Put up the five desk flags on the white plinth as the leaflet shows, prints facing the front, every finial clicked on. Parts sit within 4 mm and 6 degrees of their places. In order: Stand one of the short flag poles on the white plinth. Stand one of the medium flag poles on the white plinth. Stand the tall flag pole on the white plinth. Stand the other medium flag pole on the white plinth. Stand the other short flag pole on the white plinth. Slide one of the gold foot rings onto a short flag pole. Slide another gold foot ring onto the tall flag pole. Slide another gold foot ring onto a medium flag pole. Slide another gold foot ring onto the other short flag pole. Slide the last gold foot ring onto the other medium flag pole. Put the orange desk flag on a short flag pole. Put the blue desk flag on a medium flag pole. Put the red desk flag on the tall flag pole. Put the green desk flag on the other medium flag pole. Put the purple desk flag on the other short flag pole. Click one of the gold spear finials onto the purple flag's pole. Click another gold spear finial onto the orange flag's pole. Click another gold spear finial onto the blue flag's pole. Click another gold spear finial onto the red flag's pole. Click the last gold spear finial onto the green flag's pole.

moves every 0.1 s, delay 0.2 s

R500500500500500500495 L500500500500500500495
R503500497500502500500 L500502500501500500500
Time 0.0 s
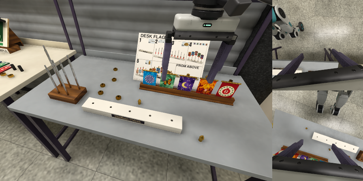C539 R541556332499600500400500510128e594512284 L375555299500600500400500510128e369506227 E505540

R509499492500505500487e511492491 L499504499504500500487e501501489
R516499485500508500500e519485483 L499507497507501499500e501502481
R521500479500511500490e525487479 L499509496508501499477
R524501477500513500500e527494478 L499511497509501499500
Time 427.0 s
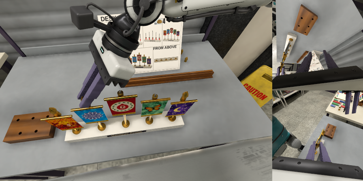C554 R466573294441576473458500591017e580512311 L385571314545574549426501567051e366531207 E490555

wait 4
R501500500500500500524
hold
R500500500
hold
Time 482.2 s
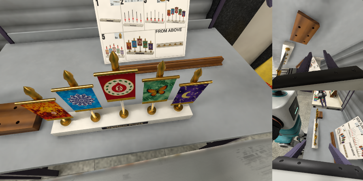C554 R568525308432574497495499600102e636525259 L385572314545574549426501567051e366531207 E490555

hold
hold
hold
hold
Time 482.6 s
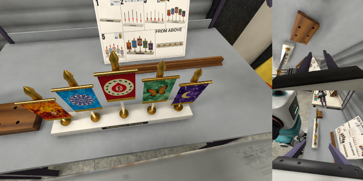C554 R568525308433574497495499600102e636525260 L385572314545574549426501567051e366531207 E490555

hold
hold
hold
hold
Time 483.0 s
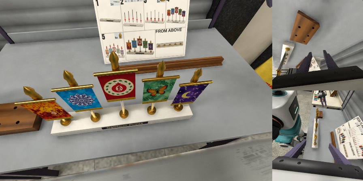C554 R568525308433574497495499600102e636525260 L385572314545574549426501567051e366531207 E490555

done
